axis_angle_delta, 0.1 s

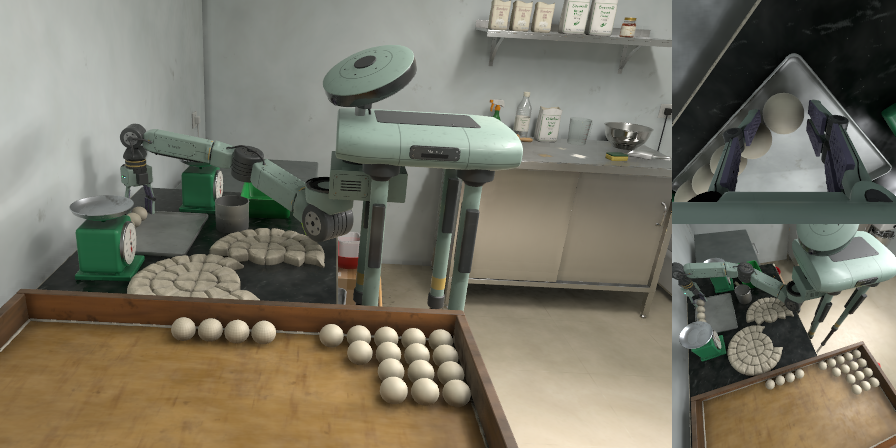R 845 -245 38, 0 0 -100, -70 -71 0, 60. Base. Camera 216 1521 717, -1 -93 -36, -100 -1 6

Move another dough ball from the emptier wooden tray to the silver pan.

position: -0.9 1.0 5.5; rotation: 0.33 -0.94 0.04 0.2
